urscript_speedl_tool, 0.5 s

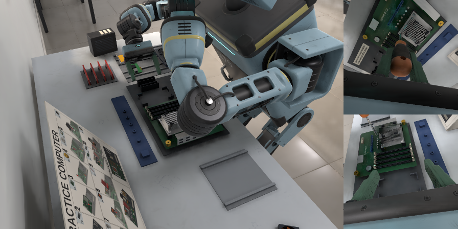R -106 601 904, 33 57 -75, -92 0 -40, 90. L 19 516 780, 0 100 0, -69 0 -72, 31. Base. Camera 732, -1 66 75, 100 2 0

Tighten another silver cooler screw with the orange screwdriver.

speedl(in_tool([0.000, 0.000, 0.000, 0.00, 0.00, 0.00]), a=5) # right
rq_move(46) # right
speedl(in_tool([-0.001, -0.001, 0.000, -0.01, 0.01, -1.59]), a=5) # left
rq_move(255) # left
set_base([0.000, 0.000, 0.000])
